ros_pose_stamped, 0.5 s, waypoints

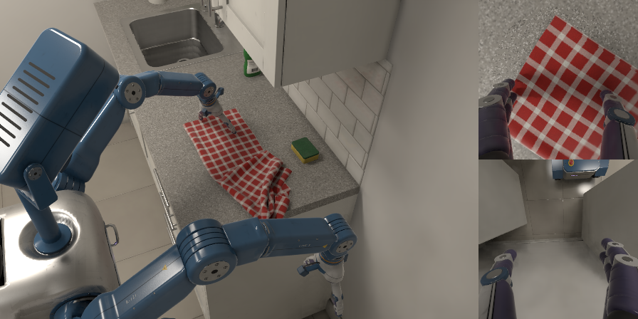R 659 -224 1015, 0 0 -100, 0 100 0, 126, tips 0 -75 146, 12 74 147, -12 74 147. L 653 569 938, 24 19 -95, 54 -84 -3, 126, tips 0 75 146, 12 -74 147, -12 -74 147. Camera 253 -686 2095, 25 65 -72, 93 -38 -2
right_pose: {position: {x: 0.6593, y: -0.2242, z: 1.0145}, orientation: {x: 0.000, y: -1.000, z: 0.000, w: 0.001}}
right_gripper: {position: 0.1261}
right_thumb: {thumb_x: 0.0000, thumb_y: -0.0749, thumb_z: 0.1456}
right_index: {index_x: 0.0115, index_y: 0.0736, index_z: 0.1467}
right_middle: {middle_x: -0.0115, middle_y: 0.0736, middle_z: 0.1467}
left_pose: {position: {x: 0.6528, y: 0.5686, z: 0.9377}, orientation: {x: -0.948, y: -0.276, z: -0.146, w: 0.058}}
left_gripper: {position: 0.1261}
left_thumb: {thumb_x: 0.0000, thumb_y: 0.0754, thumb_z: 0.1456}
left_index: {index_x: 0.0115, index_y: -0.0741, index_z: 0.1466}
left_middle: {middle_x: -0.0115, middle_y: -0.0739, middle_z: 0.1466}

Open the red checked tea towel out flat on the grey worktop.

right_pose: {position: {x: 0.6594, y: -0.2247, z: 1.0145}, orientation: {x: 0.000, y: -1.000, z: 0.000, w: 0.000}}
left_pose: {position: {x: 0.6531, y: 0.5683, z: 0.9266}, orientation: {x: -0.948, y: -0.275, z: -0.147, w: 0.060}}
left_thumb: {thumb_x: 0.0000, thumb_y: 0.0746, thumb_z: 0.1456}
left_middle: {middle_x: -0.0115, middle_y: -0.0739, middle_z: 0.1467}
